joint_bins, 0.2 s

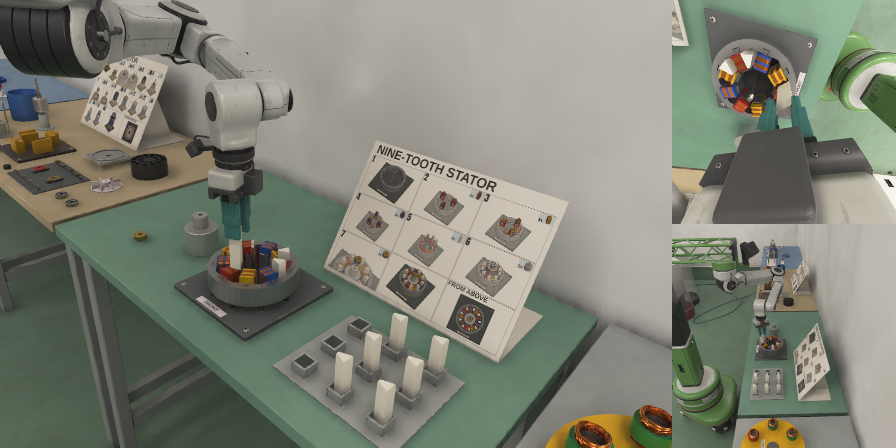R joints -36 86 111 140 -71 -80 -37, 531 -114 175, 0 0 -100, -94 -34 0, 22. Torso joints 566. Base. Camera -1 -755 616, 70 55 -46, 64 -77 5

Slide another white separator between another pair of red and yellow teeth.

125 128 134 127 132 131 138 0 128 128 128 128
